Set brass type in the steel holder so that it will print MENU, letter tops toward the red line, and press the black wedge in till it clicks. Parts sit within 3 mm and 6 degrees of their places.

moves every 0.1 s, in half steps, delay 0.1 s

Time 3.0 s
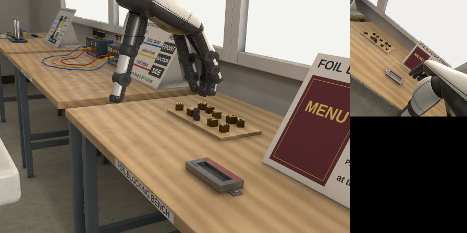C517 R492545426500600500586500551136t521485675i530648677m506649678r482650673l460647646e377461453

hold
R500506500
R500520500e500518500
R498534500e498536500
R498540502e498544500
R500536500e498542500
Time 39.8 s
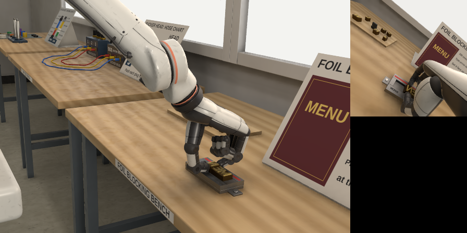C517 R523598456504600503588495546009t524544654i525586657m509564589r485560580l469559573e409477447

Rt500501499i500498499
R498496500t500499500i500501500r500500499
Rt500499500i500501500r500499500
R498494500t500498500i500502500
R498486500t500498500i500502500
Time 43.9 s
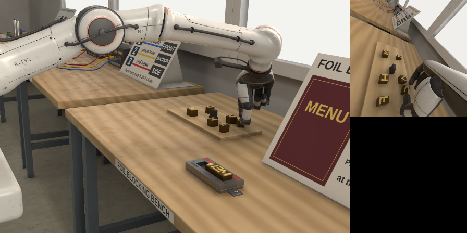C517 R553596543501600505509495600018t524539655i524594657m509562605r486557594l470555585e457525476

R498508498i500495500
Rt500503500i501495500
R498498500t500496500i501495500
Ri501495500
Rt500500499i500499499r500500499
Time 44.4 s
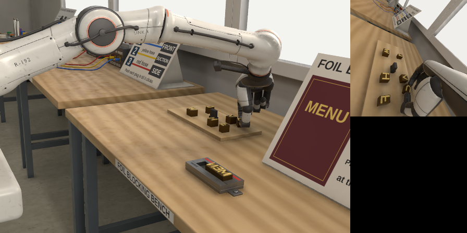C517 R553598543501600505509495600012t524541655i525587657m509562605r486557594l470555585e457525476

Rt500504499i500498498m500500497r500501497l500500497
Rt501507498i501496497m500499495r500500496l501501496
Rr500500496
Rt501507498i501494498m500500495r500500496l501501496
Rm500500495r500500496
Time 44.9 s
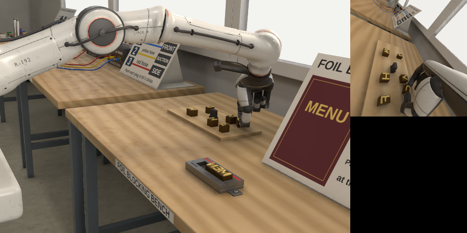C517 R553598543501600505509495600008t525544654i526586656m509561600r486557589l470556580e457525476

Ri500494498r500500496l501501497
Rm500500496r500501496l500501497
R498496498m500500496r500501496l500501497
hold
Rm500501496r499501496l500501497
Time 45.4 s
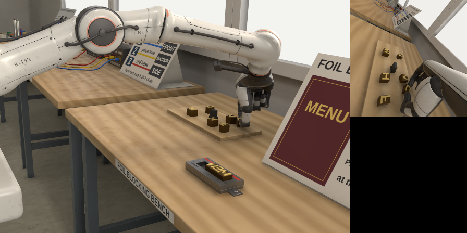C517 R553597543501600505509495600008t525544654i525586656m509561593r486558583l470558575e457525476

R498498498
hold
R498492498t500506498m500502498r500502498l500501499
R498480498
R498464498
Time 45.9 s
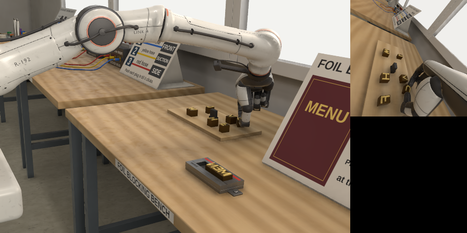C517 R553596543501600505509495600009t525544655i525586656m509564589r486560580l469560573e456524476

R498446498500502500500
R497440496500506500500
R495448493500510500500
R494468489500516502500
R492482485500524502500
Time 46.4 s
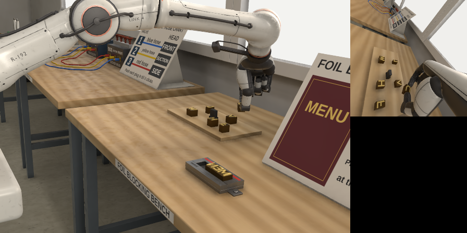C517 R552584541501600505517495599010t524544655i525586656m509564589r486560580l469560572e453517475

R489490479498530502500
R486492476498534502500
R486494474500540500500
R485494470498548500500
R483492466498552502500
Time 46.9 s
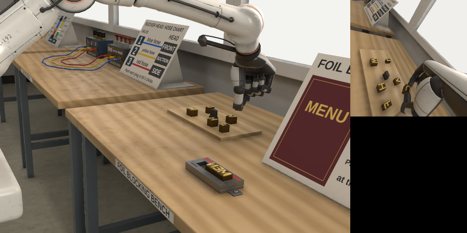C517 R550583535500600505547496588010t524544655i525586656m509564589r486560580l469560572e444503472

R483492464498554502500
R483492464496554501500
R483492468496554501500
R483492470496550501500
R486492472496546501500
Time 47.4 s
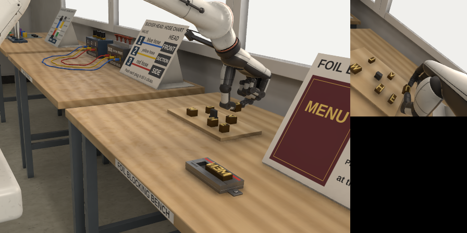C517 R545581525499600505587499550010t524544655i525586656m509564589r486560580l469560572e427487469

R486494472494544501500
R486494472494544503500
R486494472496546503500
R485496470494548501500
R485498468494554501500
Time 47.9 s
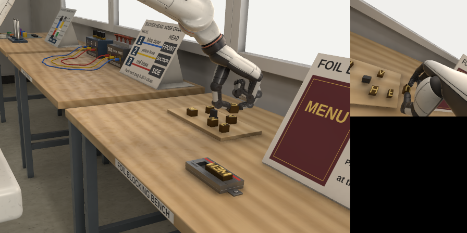C517 R541581517499600504600501508010t524544655i525586656m509564589r486560580l469560572e419483469

R484498462494562503500
R481498456494568503500
R481500452492574503500
R478500451492578503500
R478500451492578503500
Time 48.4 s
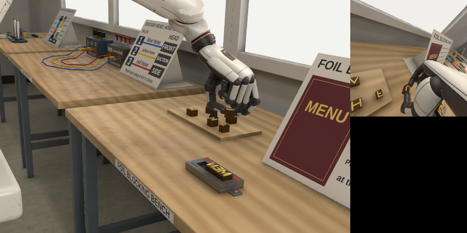C517 R536581505499600503583503445010t524544655i525586656m509564589r486560580l469560572e419484473

R478500451493578505500
R478500451493578505500
R478502451493578505500
R478502451493580505500
R478504451493580505500
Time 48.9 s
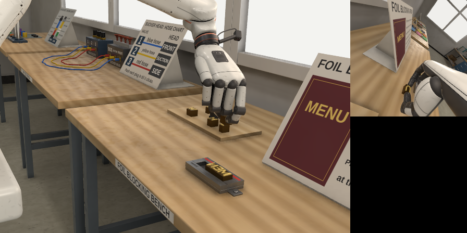C517 R530581492498600501523502403010t524544655i525586656m509564589r486560580l469560572e429491477

R476506451495578505500
R476510451495578505500
R476514449495580505500
R478516449495580505500
R478516449494578503500
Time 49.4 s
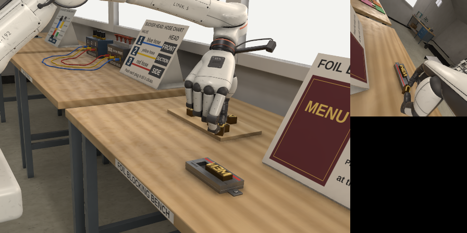C517 R524584478497600499450498413010t524544655i525586656m509564589r486560580l469560572e443503476

R476516451496576503500
R477518453496572503500
R479522457496560503500
R480526463498540502500
R484524472500524502500
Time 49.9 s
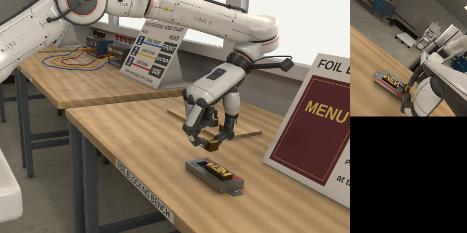C517 R519590467496600498411495455010t524544655i525586656m509564589r486560580l469560572e450509467

R489516483
R495508491
R497502496
hold
hold
Rt499507497r499501499
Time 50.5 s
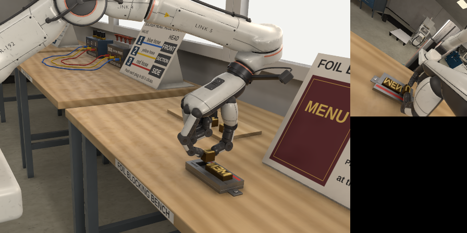C517 R518592464495600499409495459010t524544655i525586656m509564589r486560580l469560572e450509465

R498500500498502500500
R496506501498504498500
R496510501498504498500
R496510501
R498512498
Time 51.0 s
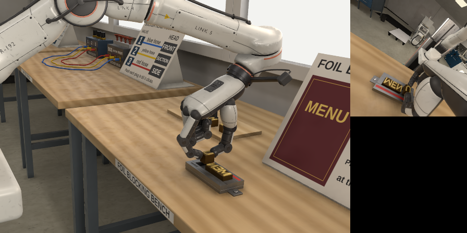C517 R518594464495600497408494461009t523544654i525586656m509564589r485561579l469560572e450509466

R498512498
R500510498
R500510498
R500508498
R501504496
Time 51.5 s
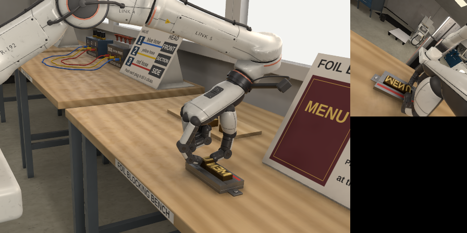C517 R518598464495600497408494461009t523544654i525586656m509564589r485561579l469560572e451510465

hold
R499498496
hold
Rt501506498r500501500
hold
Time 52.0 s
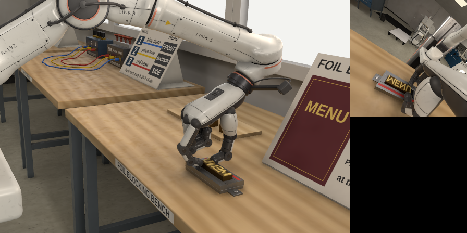C517 R518598463495600497408495461009t523545654i525586656m509564589r485561579l469560572e451511465

Rt501503499i501496499
Rt500501500i500499500r500499500
R500496500t500499500i500501500
Rt500498500i500502500
R498492498t500498499i500502499
R496484499t500497499i500502499
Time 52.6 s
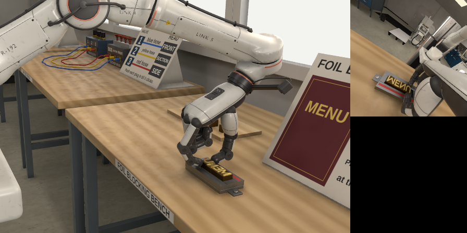C517 R518598463495600497408494461012t523543654i525589657m509564589r486560580l469560572e451511465

R499470504500498500500t500493500i499508499m500499505r500499502l500499502
R501456518500492500500t500495501m500499508r500498509l501497507
R502450538500480500500i499506500m500499508l500498505
R504452566502462500500t501499501m500500509r500499505l501498507
R507460590502448500500m500500508r500500503l500500504
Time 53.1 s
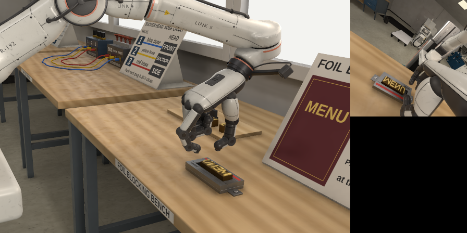C517 R519589467496600497411495454021t523537654i524596656m509563596r486558587l469557578e449508468

R510470610500438498500m500499507r500500503l501500502
R512480620500434498500l501500502
R510486624502432500500r500500503l501500502
R512492624502430498500t500501499m500500501r500499503l501499503
R513496625502428498500t500503499i500498500m500500499r500500501l501499501
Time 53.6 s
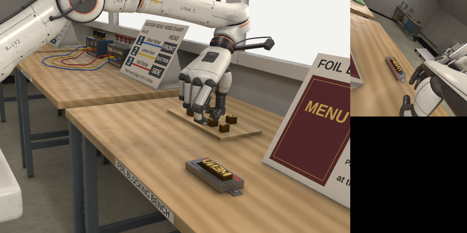C517 R523582500497600497457496410022t524536655i524597656m509562605r486558592l470557583e442509488

R513500625502428498500t500502500i500499501m500500501r500500502l500499501
R515502625501428496500t500501500i500499500r500500501
R514506621501432496500t500503499i500497499m500500499r500500499l500500499
R514508619504434497500t500499500i500499500m499500500r500500501l501500500
R512512609504442497500t500501499i500497499m500500499r500500499l501500499
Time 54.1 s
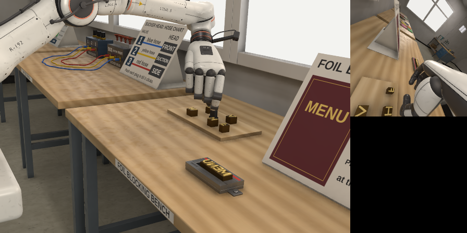C517 R526582530500600495515495401018t524539654i524595656m509562605r486557593l469556584e437513500

R512510591503456495500t500499501i500500501m500500501r500500501l500500501
R508506568503472495500t500501500i500498500
R506502540504486497500t500500501i500500501l500500501
R503500520504494497500
hold
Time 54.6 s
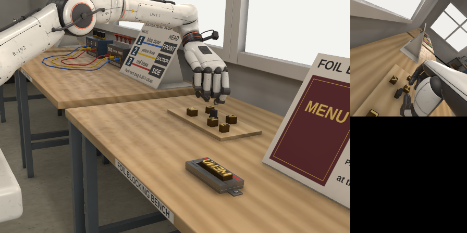C517 R529585552502600495549495413017t524539654i524594657m509561605r486557594l469556585e434519508

hold
hold
hold
hold
R501498496
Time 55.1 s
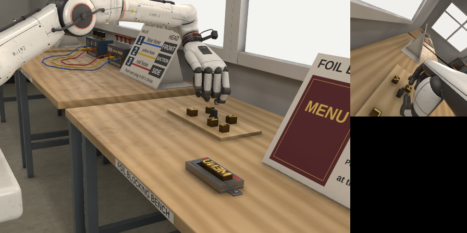C517 R529585553503600496550495413017t524539655i524594657m509561605r486557594l470555585e434519508

hold
hold
hold
R504508497500494500500
R508518497500490502500
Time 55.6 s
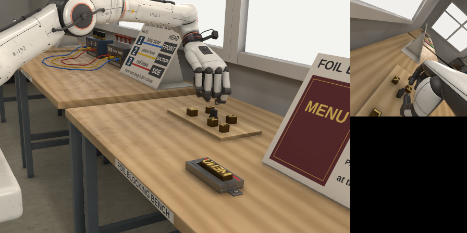C517 R530586553503600496551495414017t524539655i524594657m509561605r486557594l470555585e434519508

R508524497500490502500
R506526499
R502524500502496498500
R500520498t500503500i500497500
R497512496t500505500i500494500
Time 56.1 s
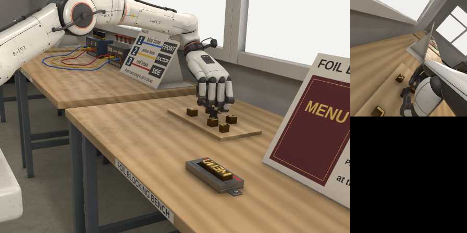C517 R531592553502600496556496417017t524539655i524594657m509561605r486557594l470555585e434518508

R498506498
Ri501494500
Rt500502500i501494500
Rt500497500i500499499
R500500498t500500499i500498498m500500499r500500499l501500499
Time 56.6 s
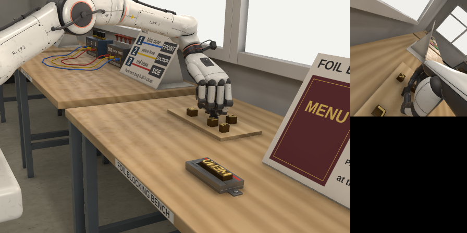C517 R531594553503600497556496417010t524543655i525587658m509561605r486557594l470555585e434518507

Rt501503498i501496497m500500496r500500496l501500496
Rt501506497i501494497m500499495
Ri501495498m500500495r500500496l501501496
Rt501507498i501494498m500500495r500500496l501501496
R499496496t501509498i501492498m500500495r500500496
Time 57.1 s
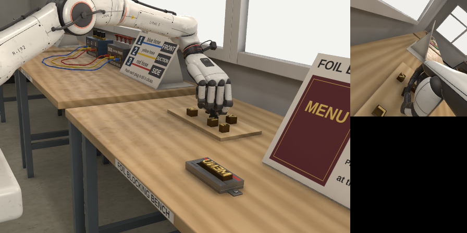C517 R531594553503600497556496417009t524543653i525586656m509561599r486557589l470556579e434518507

R499486496t502514496i502487495m500500496r500501496l500501497
R497476496500502500500t502517494i503485493m500500496r500501496l500501497
R496462488500506500500t502518493i503483492m500500496r499501496l500501497
R494456475500514500500m500501496r499501496l500501497
R493456451502526500500m500501497l500501497
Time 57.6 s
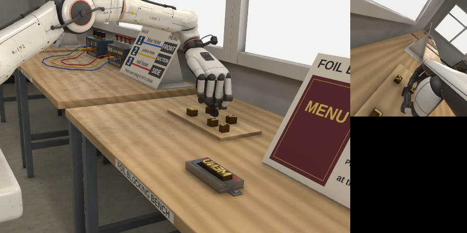C517 R531587550503600496551495414007t524545654i525585657m509562592r486558582l470558575e434516506

R489464427502540502500m500502498r500502498l500501498
R486476405500552502500
R482486395500558502500
R481492390500560502500m500501499r499502499
R481496386499562504500
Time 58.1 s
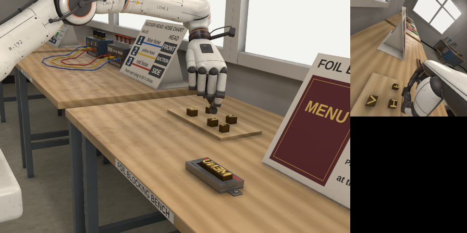C517 R527581527502600499507498400008t524545655i525585657m509564590r486560580l469559573e437510497

R479500386499564504500
R479504388499564504500
R479504388499562504500
R481506388499562504500
R479508388499562504500
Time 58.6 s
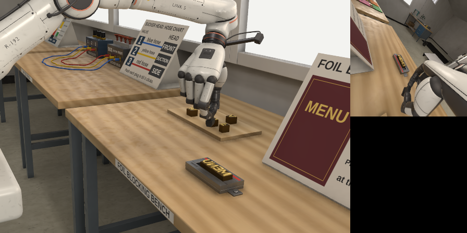C517 R522581497500600499450499413009t524545655i525585657m509564589r485561580l469559573e442506484

R479510388499562504500
R480516396499558504500
R482520404499550504500
R484522421498538502500
R487522441498526502500
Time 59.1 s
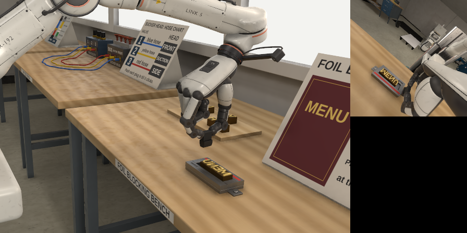C517 R517586471498600500415498447009t524545655i525585657m509564589r485561580l469559573e446504469

R491516465498512502500
R495512481
hold
R496500499
hold
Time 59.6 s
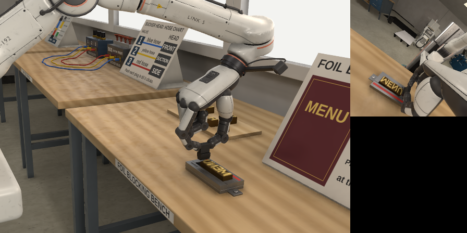C517 R516589466497600499412497452009t524545655i525585657m509564589r485561580l469559573e446504466

hold
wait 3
R498498502
hold
hold
hold
